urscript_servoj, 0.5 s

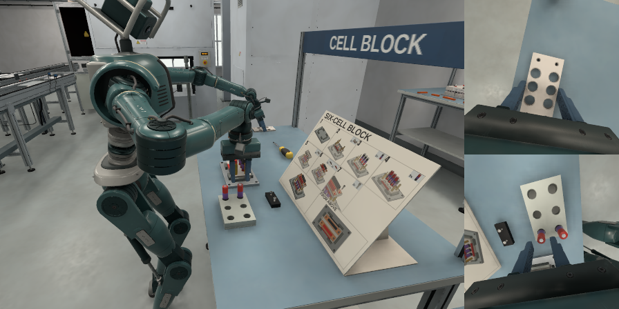R joints 69 72 -75 126 -98 89 -37, 354 -288 96, 0 0 -100, -100 0 0, 34. L joints 82 45 -105 58 -89 49 15, 637 392 15, 37 0 -93, 0 -100 0, 61. Torso joints 431. Base. Camera 208 -950 484, 16 89 -42, 98 -18 -1
servoj([1.1986, 1.2554, -1.3094, 2.2009, -1.7170, 1.5601, -0.6373]) # right
rq_move(177) # right
servoj([1.4375, 0.7840, -1.8343, 1.0098, -1.5611, 0.8487, 0.2694]) # left
rq_move(113) # left
set_torso([0.431])
set_base([0.000, 0.000, 0.0000])

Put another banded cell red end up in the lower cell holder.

servoj([1.1195, 1.2375, -1.3536, 2.1682, -1.8092, 1.4767, -0.6429]) # right
rq_move(135) # left
set_base([0.000, 0.000, -0.0004])
